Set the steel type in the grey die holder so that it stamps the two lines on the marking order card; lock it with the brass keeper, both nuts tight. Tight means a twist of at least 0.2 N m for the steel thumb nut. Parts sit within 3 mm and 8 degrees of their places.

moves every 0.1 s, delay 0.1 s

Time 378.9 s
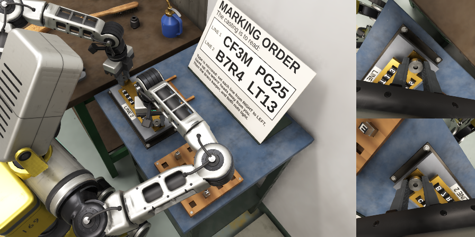C558 R478716381501600500400501492025e518662321 L447717427501600499546500589026e377643432

R500500500500540500500 L500499501500540500500
R500500500500553500500 L500499501500553500500
R500500500500557500500e498491499 L500499501500557500500e500509505
R500500500500557500500 L500499501500557500500
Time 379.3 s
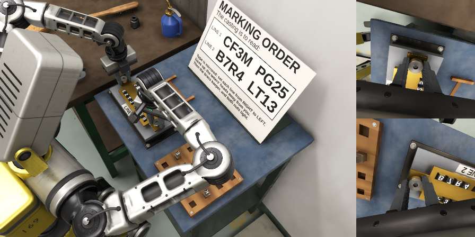C558 R478716381501600500413501549025e517660321 L447717427500600499588500548026e377646434

R500501500500557500500 L500499501500557500500
R500500500500557500500e497491499 L500499501500557500500
R500500500500557500500 L500499501500557500500
R499500500500557500500 L501499501500557500500e500507503
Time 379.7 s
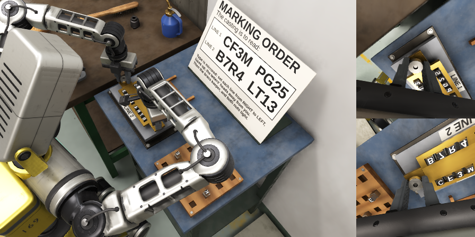C558 R478716381501600499478501597025e516656320 L446717427499600499594500467026e376650436

R499500500500557500500 L501499501500557500500
R499500500500557500500e496488498 L501499501501557500500
R499500500500557500500 L501499501501557499500
R499500500500556500500 L501499501500557499500
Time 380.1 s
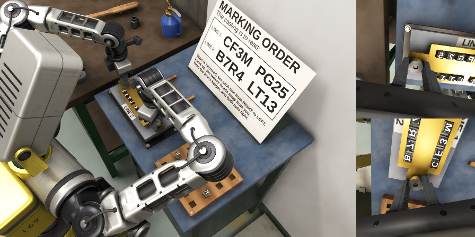C558 R478716381500600499557501582025e514652320 L446717427499600500539500408026e376653438

R499500501500556500500e494488499 L501499501500557500500e499505502
R500500501500557500500 L501499501500557500500
R500500501500557500500 L501499501500557499500
R500500501500557500500 L501499500500557499500
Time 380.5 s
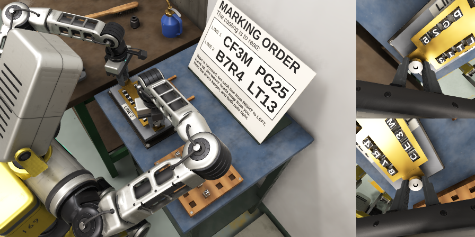C558 R478716381499600499599501513025e512647319 L446717428499600501458500409026e376657439

R500500501500557500500e492485499 L501499500500557500500e500504502
R500500501500557499500 L501499500500557500500
R500500501500557499500 L501499500500557500500
R500500501500557500500 L501499500500557500500
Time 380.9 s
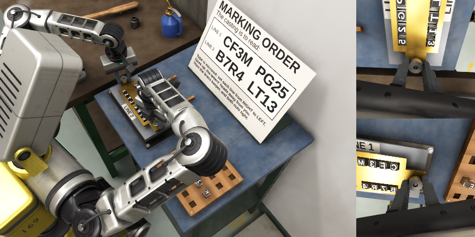C558 R478716381499600500577500436025e509641319 L447717428500600501405500470026e376659440

R500500501500557500500e488484500 L501499500500557500500e500504501
R500500501500557500500 L501499500500557500500
R500499501500557500500 L501499500500557500500
R500499500500557500500 L501499500500557500500
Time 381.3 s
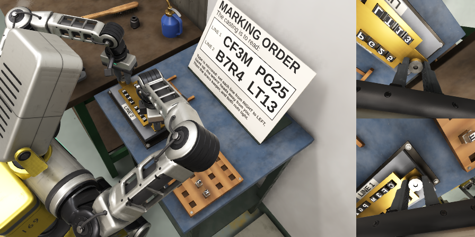C558 R478716381499600500504500400025e505635319 L447717427501600500413500550026e376662441

R500499500500557500500 L501499500500557500500e500504501
R500499500500557500500 L501499500500557500500
R500499500500555500500 L500499500500555500500
R500499500500538500500 L500499501500538500500
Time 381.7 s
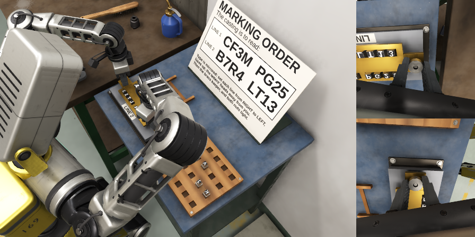C558 R478716381500600501436500423025e498629320 L447717427501600500469500595026e376665441

R500499500500516499500 L500499501500516500500
hold
R500499500500500500500 L501499501500500500500
R500499500500500500500
L500500500
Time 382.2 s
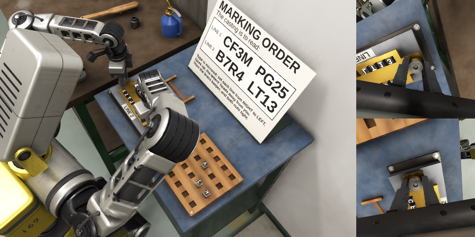C558 R478717381500600501414501449025e495626320 L447717427500600499503500600026e376666441

hold
hold
hold
R500499500500500500514 L500500500500500500515
R500499500500500500512 L500500500500500500512
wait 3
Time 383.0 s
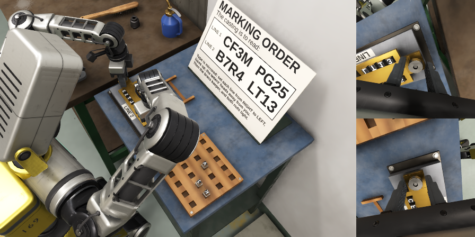C558 R478716381500600501414501449037e494626320 L447717427501600500503500600038e376666441

R500501500500486500500 L500500500500486500500
R500501500500465500500 L500499500500465500500
R500500500500452500500 L500498500500452500500
R500500500500448500500 L500499500500448500500
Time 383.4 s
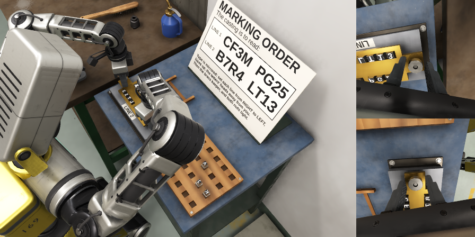C558 R478716381500600501435501424037e497628320 L447717427501600500471500596038e376666441

R500500500500447500500 L500500501500447500500e498494499
R500500500500447500500 L500500501500447500500
R500500500500447500500 L500500500500447500500
R500500500500447500500 L500500500500447500500e500495499
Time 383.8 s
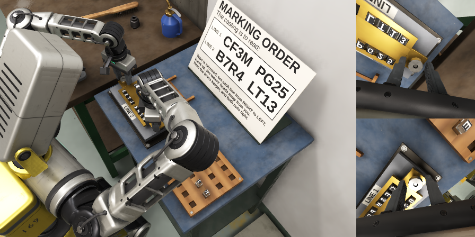C558 R478716381500600501506501400037e504635319 L447717428501600501412500548038e376664441

R500500500500447500500 L500500500500447500500
R500500500500447500500 L500500500500447500500
R500500500500447500500e507511500 L500500500500447500500e500493498
R500500500500447500500 L500500500500447499500
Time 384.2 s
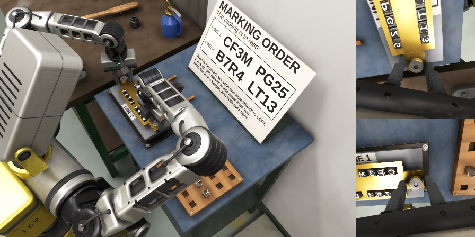C558 R478716381499600500575501434037e509641319 L447717428500600501404500473038e376662440

R500500500500447500500 L500499500500447499500
R500500500500447500500 L500500500500447500500
R500500500500446500500 L500500500500447500500e500493498
R500500500500446500500 L500500500500447500500
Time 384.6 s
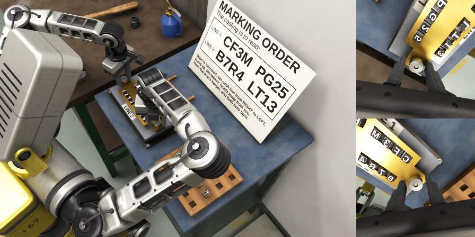C558 R478716381500600499600500495037e512646319 L447717428500600501442501418038e376659440

R500501500500447500500e504509501 L500500500500447500500
R500501500500447500500 L500500500500447500500
R500500500500447500500 L500500500500447500500e501491497
R500500499500447501500 L500500499500447500500
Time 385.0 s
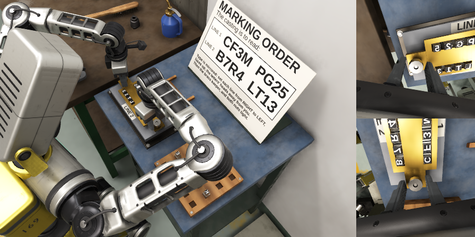C558 R478716381500600499567500574037e514651320 L447717428499600500526501403038e376657439

R500500500500447500500 L500500499500447500500
R500500500500447500500e502507501 L500500500500447500500
R500500500500447500500 L500500501500447500500
R500500500500447500500 L500499500500447500500e500490496
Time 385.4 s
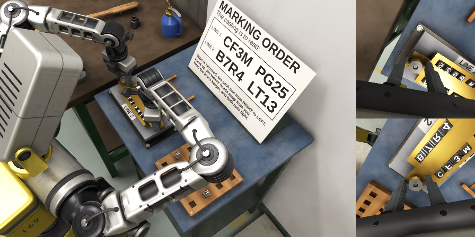C558 R478716381500600499496501600037e516655320 L446717427499600500586501449038e376654438

R500500500500447500500 L500500499500447500500
R500500500500447500500 L500500499500447500500
R500500500500447500500e502506500 L500500500500447500500
R500500500500447500500 L500500500500447500500
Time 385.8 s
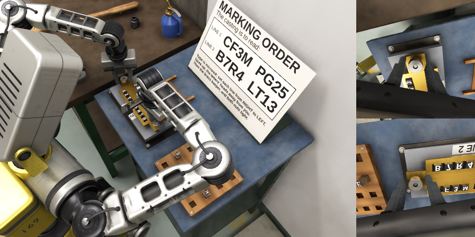C558 R478716381500600500427500568037e517659320 L447717427500600499597500524038e376650436

R500500501500446500500 L500500500500447500500e501489495
R500500500500447500500 L500500500500448500500
R500500500500460500500 L500499500500461500500
R500501500500481500500 L500500500500481500500
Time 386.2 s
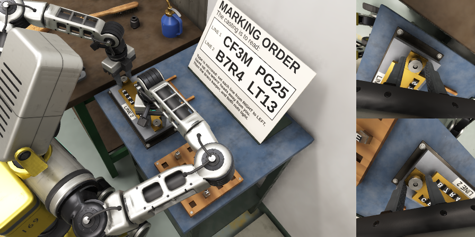C558 R478716381500600500400500499037e518661321 L447717427500600499554500584038e377646434

R500500501
R500500500500500499463 L500500500500500500462
L500500500
R500500500
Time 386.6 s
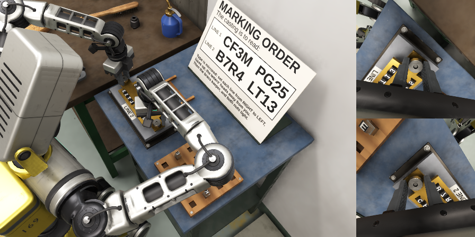C558 R478716381501600500401501490026e518662321 L447717427500600499546500589025e377645434

hold
hold
R500500500500515500500 L500500501500515500500
R500500500500537500500e498492499 L500500501500537500500
R500500500500552500500 L500500501500552500500
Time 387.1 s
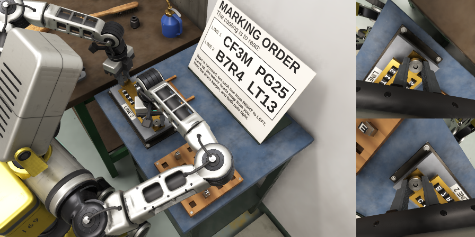C558 R478716381501600500400501498025e518662321 L447717427500600499553500585024e377646434

R500500500500556500500 L500500501500556500500
R499500500500557500500 L500500501500557500500e499508504
R499500500500557500500 L500500501500557500500
R499500500500557500500e497490499 L500500501500557500500
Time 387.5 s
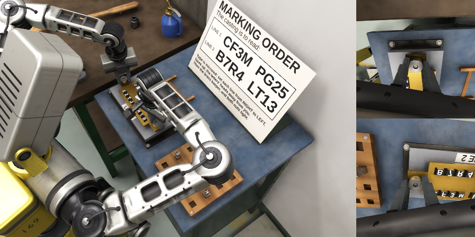C558 R478716381501600500428501569025e517659321 L447717427500600499597500522024e376650436

R499500500500557501500 L500500501500557500500
R499500500500557501500 L500500501500557500500
R499500500500557500500e497489499 L501500501500557500500e500506502
R499500500500557500500 L501500501500557500500
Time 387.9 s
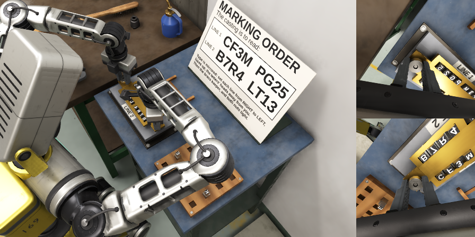C558 R478716381500600499503501600025e516655320 L446717427499600500582500443024e376654438

R499500501500557500500 L501499501500557500500
R499499501500557500500e495489500 L501499501500557500500
R499499501500556500500 L501499501500557500500
R500499500500556500500 L501499501500557500500e500506502
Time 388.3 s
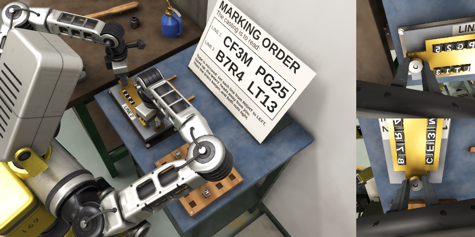C558 R478717381500600499576501565024e514651320 L446717427499600500513500401024e376657439

R500499500500557500500 L501499501500557500500
R499499500500557500500e493486498 L501499500500557500500
R499499500500557500500 L501499500500557500500e499504501
R499499500500557500500 L501499500500557500500
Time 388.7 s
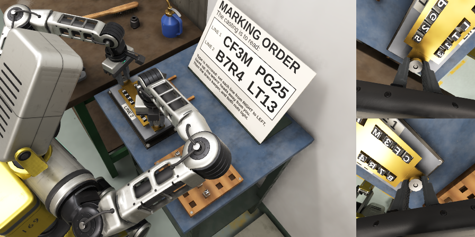C558 R478717381499600499599501488024e512646319 L447717428500600501435500424024e376660440

R499499500500557500500 L501499500500557500500
R499499500500557500500 L501499500500557500500
R499499500500557500500e488483501 L501499500500557500500e500504501
R499499500500557500500 L501499500500557500500
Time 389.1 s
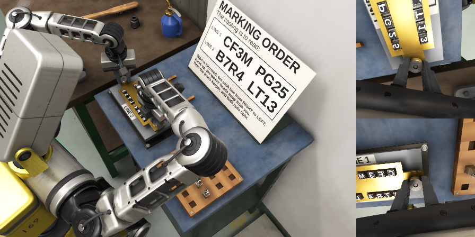C558 R478717381499600500566501425024e509641319 L447717428500600501401500486024e375662441

R499499500500557500500 L501499500500557500500
R499499501500557500500 L501499500500557500500
R499499501500556500500 L501499500500557500500e500504501
R499499501500556500500 L500499500500557500500
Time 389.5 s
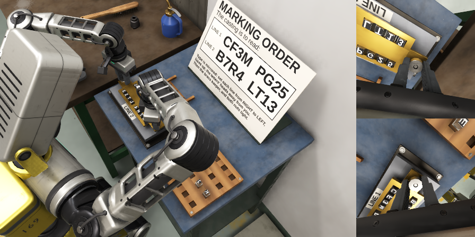C558 R478717381500600501478501402024e503634319 L447717427501600500430500571024e375665441

R499499501500557500500 L500499500500557500500
R499499501500543500500 L500499500500543500500
R499499501500520500500 L500499500500521500500e500499500
hold
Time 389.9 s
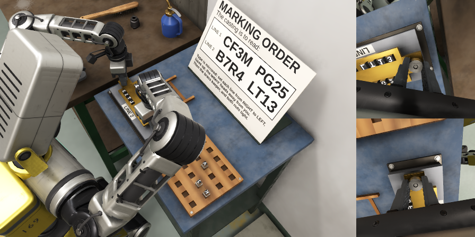C558 R478717381500600501420501440024e497627320 L447717427501600500493500600024e376667442

hold
R499499501500500500515 L500499501500499500514
R499499501500500500514
R500499500
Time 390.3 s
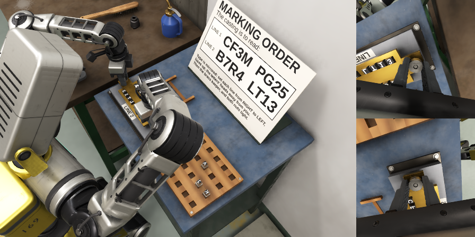C558 R478717381500600501415501448026e496627320 L447717427501600500503500600024e376666441

hold
L500499501500500500500
hold
L500499500
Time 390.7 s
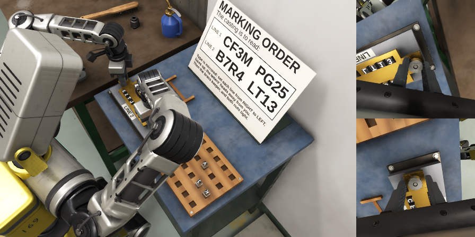C558 R478716381500600501415501448038e496627320 L447717427501600500503500600038e376666441

R500500500500486500500 L500500499500486500500
R500500500500464500500 L500500499500463500500
R500500500500450500500 L500500500500448500500e499495499
R500500500500446500500 L500500500499444500500
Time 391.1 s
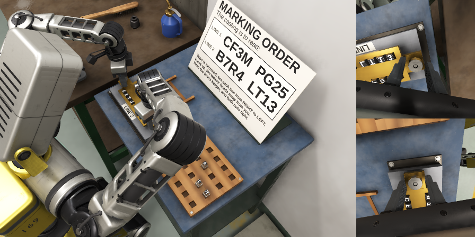C558 R478716381500600501430501429038e499629320 L447717427501600500479500598038e376666441

R500500500500446500500 L500500500500443500500
R501500500500446500500e511513499 L500500500500443500500e500493499
R501501500500445500500 L500500500500443500500
R499500500500445500500 L500500500500443500500
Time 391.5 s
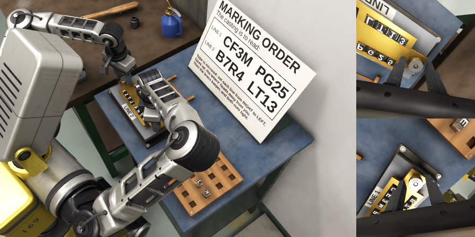C558 R478716381499600501501501400038e505636319 L447717427501600501414500551038e376664441

R499500500500446500500 L500501500500443500500
R500500500500446500500 L500500500500443500500e500492498
R500500500501445500500 L500499500500443500500
R500500500501445500500 L500499500500443500500
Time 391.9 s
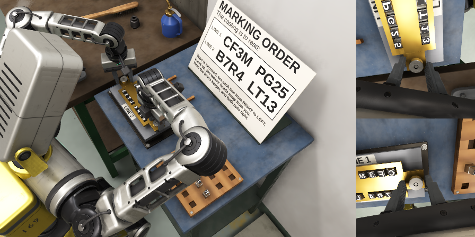C558 R478716381499600500565500424038e509642319 L447717428500600501402500480038e376661440

R500500500500445500500e505510501 L500500500500443500500
R500500501500446500500 L500500500500443499500
R500500500500446500500 L500500500500443499500e499492498
R500501499500446500500 L500500500500444500500
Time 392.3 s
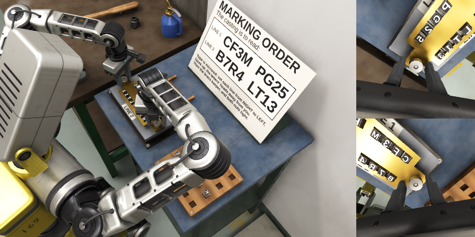C558 R478716381499600500600501504038e512647319 L447717428500600501458501409038e376659440

R500500500500445500500 L500500500500444500500
R500500500500445500500 L500500500500443500500
R500500500500445500500e503508501 L499500500500443500500e500491497
R500501500500446500500 L500500500500443500500
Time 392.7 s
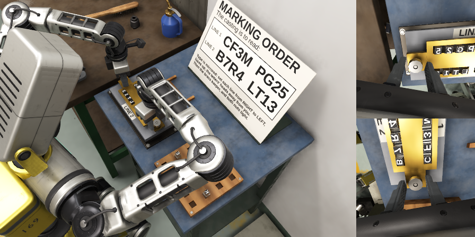C558 R478716381500600499574501568038e515652320 L447717427500600500529501404038e376656439

R500500500500446500500 L500500500500443500500
R500500500500446500500 L500500500500443500500
R500500500500445500500e502507501 L500500500500443500500e501490495
R500500500500445500500 L500500499500443500500
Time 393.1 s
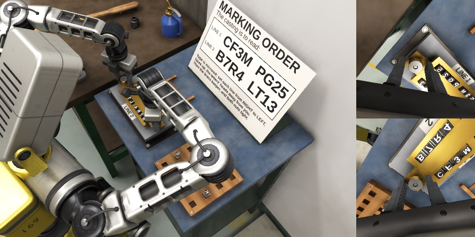C558 R478716381500600500493500600038e516656320 L447717427499600500594500467038e376653438

R500500500500445500500 L500500500500443500500
R500500500500446500500 L500500500500443500500
R500500500500446500500e502506500 L500500500500443500500
R500500500500446500500 L500500500500444500500e501488494
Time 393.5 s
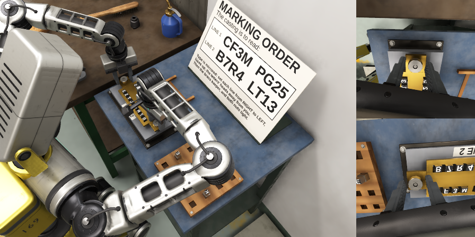C558 R478716381500600500424500565038e517660320 L447717427500600500588500548038e376649436

R500500500500459500500 L500499500500458500500
R500500500500480500500 L500500500500480500500
L500500500
R500500500500500500462 L500500500500500500462
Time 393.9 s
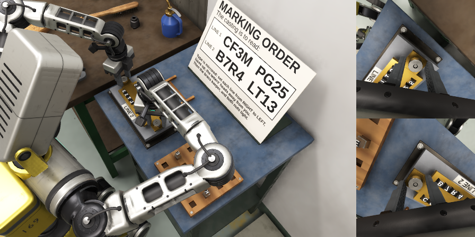C558 R478716381500600500401500513038e518662321 L447717427500600500547500588038e377645434

hold
hold
hold
hold
R500500500500512500500 L500500500500514500500
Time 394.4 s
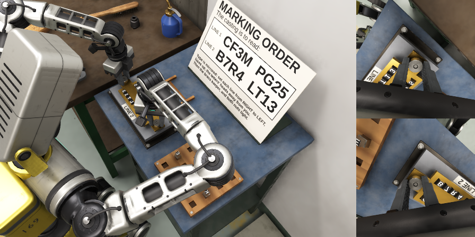C558 R478716381500600500401500513024e518662321 L447717427500600500546500589026e377645434

R500500500500531500500 L500500500500535500500
R500500500500543500500 L500500501500548500500
R500500500500546500500e497491500 L500500501500552500500
R500500500500547500500 L500500501500553500500
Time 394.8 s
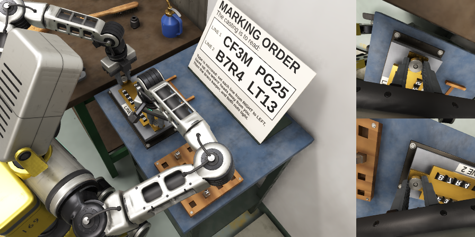C558 R478716381500600500409500541024e517661320 L447717427500600500572500569026e376648435

R500500500500547500500 L500500501500554500500e500507503
R500500500500547500500 L500500501500553500500
R500500500500547500500 L500500501500553500500
R500500500500547500500e497491500 L500500501500553500500
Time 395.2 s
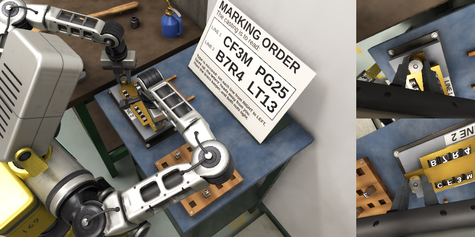C558 R478716381500600500463500593024e516657320 L446717427500600500599500489026e376651437

R500500500500547500500 L500500501500553500500
R499500500500547500500 L500500501500553500500
R499500500500547500500 L500500501500554500500e500506502
R499500500500547500500 L501500501500554500500
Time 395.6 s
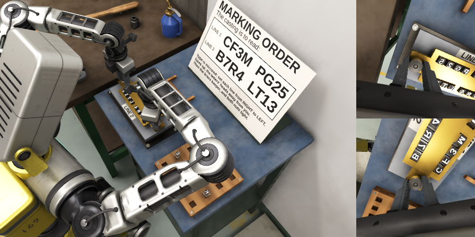C558 R478716381500600500530500595024e515654320 L446717427499600500563500422026e376655438

R499500500500547500500e496490499 L501500501500553500500
R499500500500547500500 L501500501500553500500
R499500500500547500500 L501499501500553500500
R499500500500547500500e495489499 L501499501500553500500e499504501
